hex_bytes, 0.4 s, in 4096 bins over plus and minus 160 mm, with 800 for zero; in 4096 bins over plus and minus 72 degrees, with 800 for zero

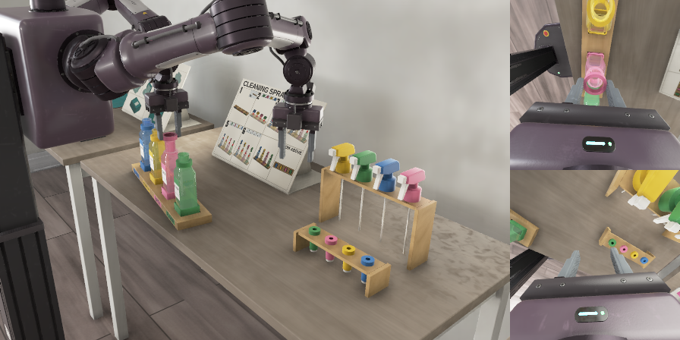R 99 443 1114, 0 100 0, 95 0 -30, 58. L -244 465 1333, 0 100 0, 88 0 47, 42. Base. Camera 679, 0 40 92, 100 0 0

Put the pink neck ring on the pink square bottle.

8008008008008008007947F6803869800800800B4F800800800
